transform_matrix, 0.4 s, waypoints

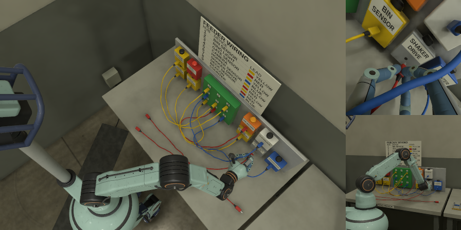R 541 -418 71, 93 -11 -34, -3 -97 23, 5, tips 0 -14 146, 5 2 142, -7 10 145. Base. Camera 96 -373 1343, 28 28 -92, 63 -78 -5
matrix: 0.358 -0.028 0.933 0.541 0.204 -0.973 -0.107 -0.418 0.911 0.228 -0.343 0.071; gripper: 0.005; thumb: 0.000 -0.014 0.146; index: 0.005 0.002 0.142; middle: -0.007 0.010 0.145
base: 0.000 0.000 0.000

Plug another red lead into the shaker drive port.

matrix: 0.358 -0.028 0.933 0.545 0.203 -0.973 -0.107 -0.417 0.911 0.228 -0.342 0.070; gripper: 0.000; thumb: 0.000 -0.001 0.140; index: -0.001 0.000 0.138; middle: 0.004 -0.004 0.137
